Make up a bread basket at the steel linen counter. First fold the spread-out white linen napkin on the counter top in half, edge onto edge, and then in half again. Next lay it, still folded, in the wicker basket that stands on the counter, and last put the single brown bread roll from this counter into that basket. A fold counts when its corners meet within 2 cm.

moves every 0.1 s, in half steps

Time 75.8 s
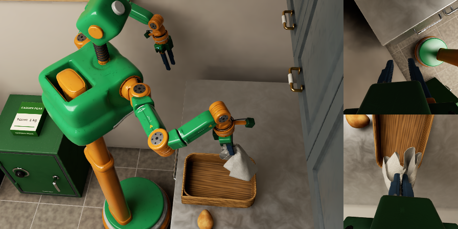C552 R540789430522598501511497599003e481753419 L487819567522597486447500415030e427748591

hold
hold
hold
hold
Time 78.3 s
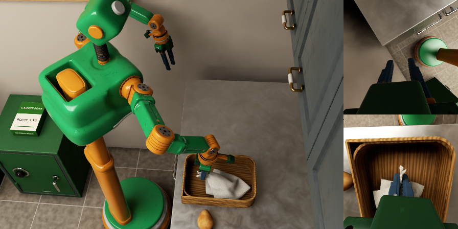C552 R514838433491600502523500597003e480748419 L487819567522597486447500415030e427748591

R470536505498500490500
R474534505498500492500
R484520503
R494506502500500498500
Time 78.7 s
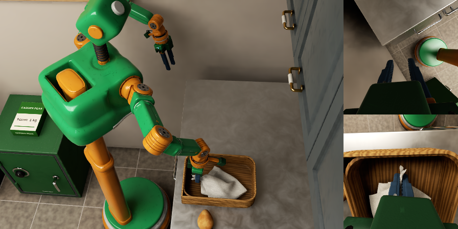C552 R510844433496600502523499597003e478748419 L487819567522597486447500415030e427748591

hold
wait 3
R496498502
R496498504
hold
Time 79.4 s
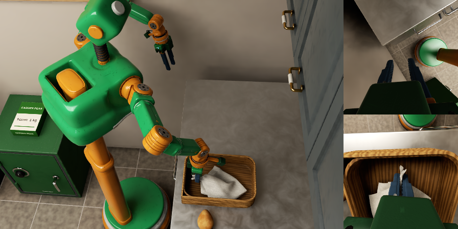C552 R509844434496600502523499597003e478748418 L487819567522597486447500415030e427748591

hold
hold
R498506500500500500540
R498512500
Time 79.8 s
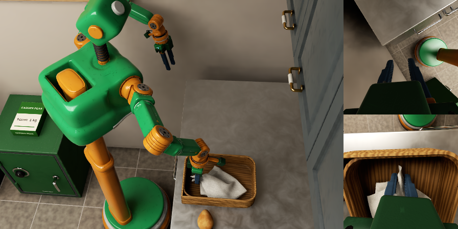C552 R509845434496600502523499597024e478748419 L487819567522597486447500415030e427748591

R498510502
R498502502
R496484500498500498500
R496466500498500496500
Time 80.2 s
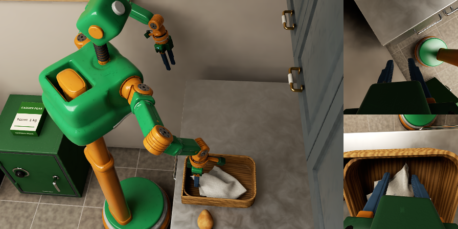C552 R510843434497600501523500597043e478748419 L487819567522597486447500415030e427748591

R496450500500500494500
R496436500500500494500
R496428502498500494500
R496432502498500494500
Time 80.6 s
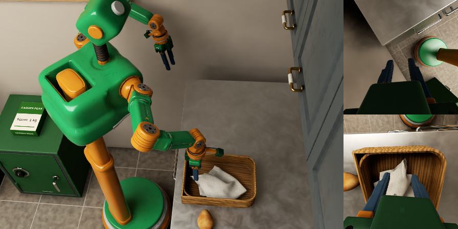C552 R509831434502600500523499597043e469742418 L487819567522597486447500415030e427748591

R496460500
R498488500
hold
hold
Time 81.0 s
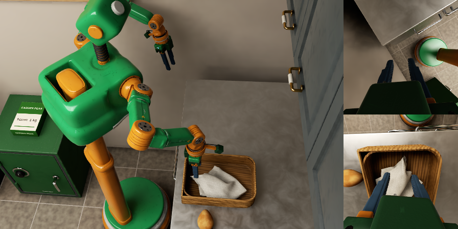C552 R510826434503600500523499597043e466740418 L487819567522597486447500415030e427748591

R496500500500500500460
R496500502500500500460
R496498502500500500465
hold
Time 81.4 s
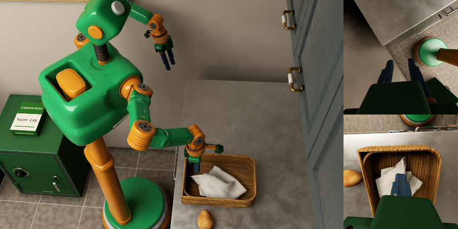C552 R509825434503600500523499597000e467740418 L487819567522597486447500415030e427748591

R498502500
R504516500
R510528502500500502500e526520497
R512534503e528524497
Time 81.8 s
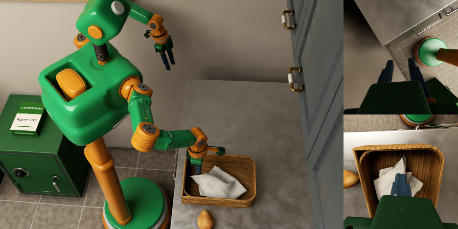C552 R511829434502600500523499597000e470742418 L487819567522597486447500415030e427748591

R510534502500500502500
R506534502500500502500
R502534502
R494536502500500500500
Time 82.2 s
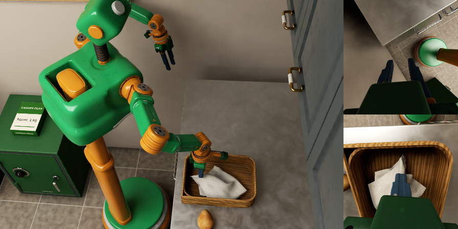C552 R513838435500600501523500597000e476746418 L487819567522597486447500415030e427748591

R486536501
R482530501
R480522501
R478516503
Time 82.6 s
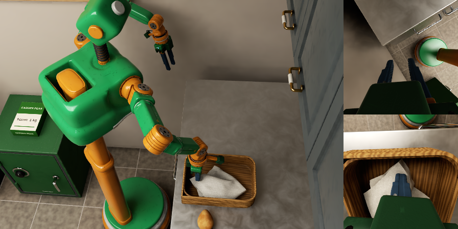C552 R509845435500600501523500597000e478747419 L487819567522597486447500415030e427748591

R478510503
R486500501
R496488500
R500458498
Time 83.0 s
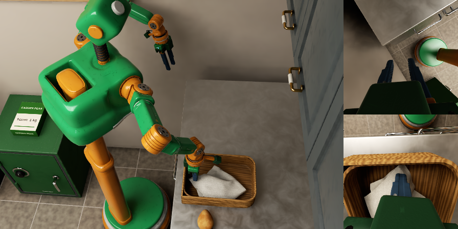C552 R508843435500600501523499597000e477747419 L487819567522597486447500415030e427748591

R502430494
R504422490e456478496
R505430486502504500500
R503452474502516500500
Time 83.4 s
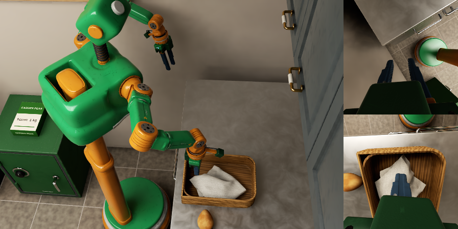C552 R509827432500600501526499597000e468741418 L487819567522597486447500415030e427748591

R506474462500528500500
R506486454500534500500
R504490454500534500500
R501494472498520500500
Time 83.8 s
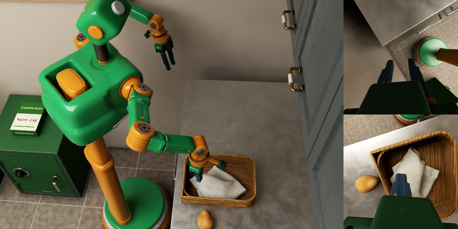C552 R511825423500600502546499589000e466741418 L487819567522597486447500415030e427748591

R498496492498506500500
hold
hold
R499502482500516500540
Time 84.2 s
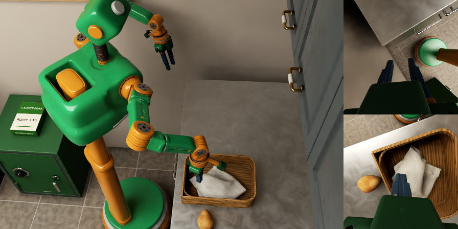C552 R511824422500600501550499586000e466740418 L487819567522597486447500415030e427748591

R502504464500532500540
R502506458500536500540
R500504458500538500540
R500504460498538500533
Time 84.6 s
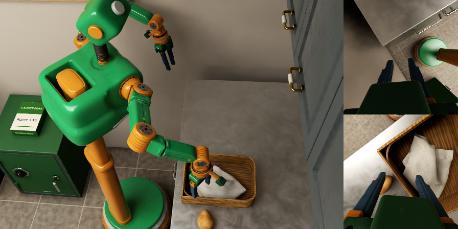C552 R512826413500600502573499569072e466742417 L487819567522597486447500415030e427748591

R502504460498536500500
R500504460498536500500
R500502458498538498500
R502502458498536498500
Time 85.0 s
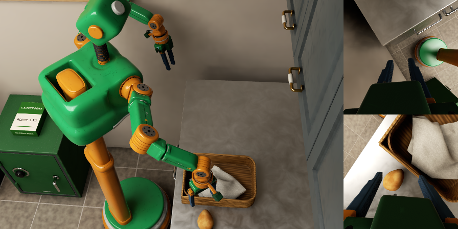C552 R512826405500600501587499549074e468744417 L487819567522597486447500415030e427748591

R502504458498536500500
R500504460498538500500
R502504460498536500500
R502504460498536500500
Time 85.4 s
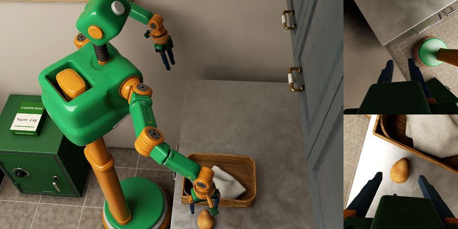C552 R513828395500600501598500519074e472747417 L487819567522597486447500415030e427748591

R502504462498534498500
R499502476498520498500
R498500492498506500500
R498498500
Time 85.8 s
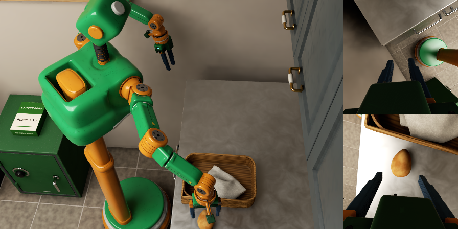C552 R514828390500600501600500506074e474749417 L487819567522597486447500415030e427748591

hold
R496504502
R496530500
R496554498
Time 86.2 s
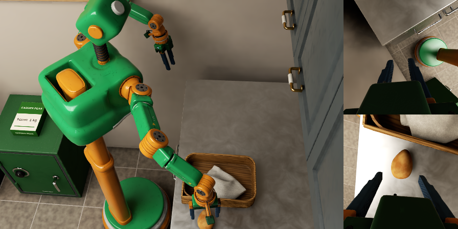C552 R514833390501600501600499506074e475751417 L487819567522597486447500415030e427748591

R498560500500502500500
R498556500
R496552500
R496546500
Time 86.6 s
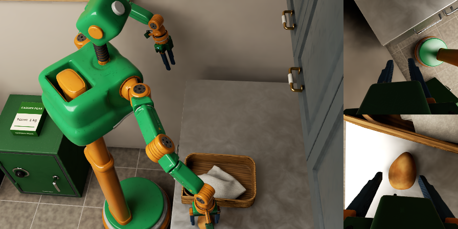C552 R513846390500600501600500505074e479759418 L487819567522597486447500415030e427748591

R498524500
R498506500
hold
hold
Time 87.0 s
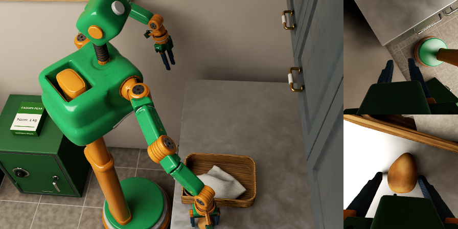C552 R514848390500600501600500505074e480762419 L487819567522597486447500415030e427748591

R498498502500500500475
R498498502
hold
hold
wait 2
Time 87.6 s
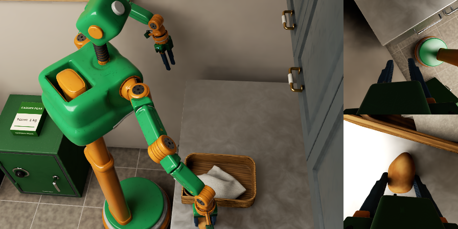C552 R514848390500600501600500505050e481762419 L487819567522597486447500415030e427748591

R494458502
R496416504
R500404506
R503412514
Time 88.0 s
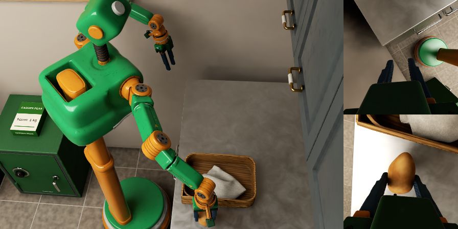C552 R514836390500600500600500505049e476752417 L487819567521597486447500415030e427748591

R516438537
R529466557
R541486574
R548496584
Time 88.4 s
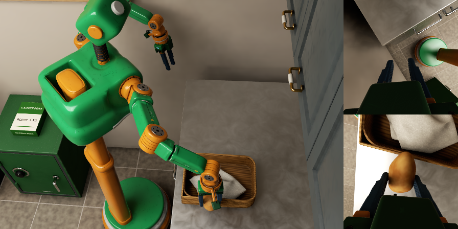C552 R520824401500600499600500505049e476745418 L487819567522597486447500415030e427748591

R548500588
R546500588
R544504582
R541514574
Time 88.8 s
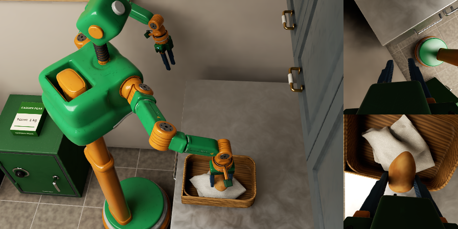C552 R531825419500600499600500505049e483746421 L487819567522597486447500415030e427748591

R527530555
R515546531
R505560512
R500564504
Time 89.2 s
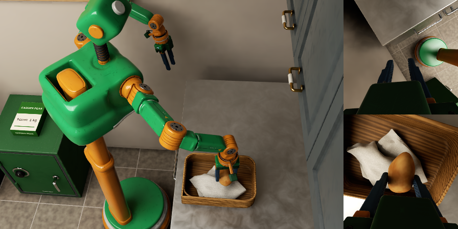C552 R535835427500600500600500505049e490751424 L487819567522597486447500415030e427748591

R496554500
R496540500
R498520500
hold
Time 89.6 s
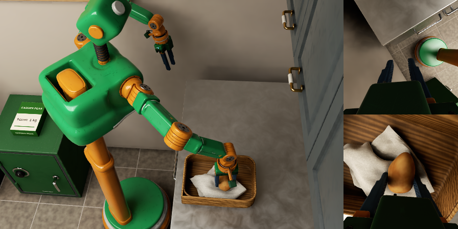C552 R535844427500600501600500506049e494754426 L487819567522597486447500415030e427748591

hold
hold
R496500502500500500518
hold
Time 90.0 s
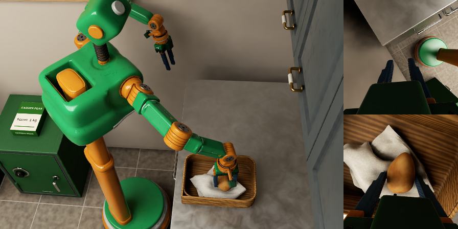C552 R535844427500600500600500506060e493754426 L487819567522597486447500415030e427748591

hold
R498498500
hold
hold
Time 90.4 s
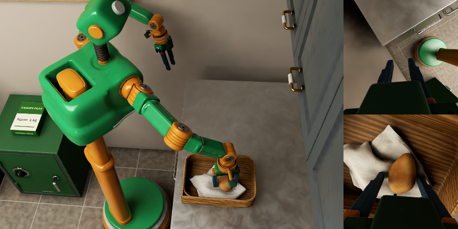C552 R535844427500600500600500506067e494754426 L487819567522597486447500415030e427748591

R496492500
R496458502
R496420502
R496404502
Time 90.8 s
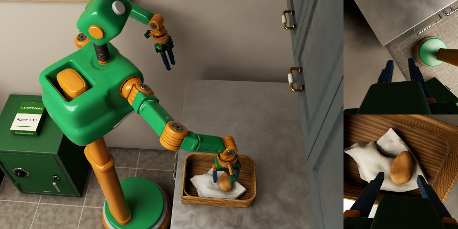C552 R536832427501600500600499505067e490750424 L487819567521597486447500415030e427748591

R496402502
R498402502
R498410502
R496446502
